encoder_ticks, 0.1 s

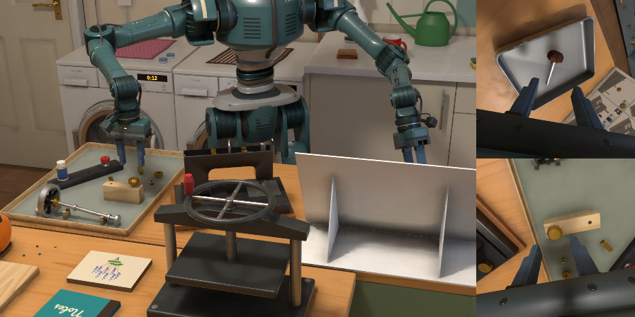R joints 64 80 -73 87 -94 80 -138, 415 -514 128, 0 0 -100, -57 -82 0, 44. L joints 60 22 -58 58 43 -66 -60, 679 209 81, 46 0 -89, 89 -1 46, 50. Torso joints 500. Base. Camera 2088 -742 888, -87 27 -42, 31 95 -3
2771,2954,1214,3038,977,2964,473,44,2727,2302,1390,2703,2539,1298,1360,50,500,0,0,2048

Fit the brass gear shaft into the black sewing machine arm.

2771,2955,1214,3039,977,2964,474,44,2723,2313,1385,2734,2529,1292,1368,56,500,0,0,2048
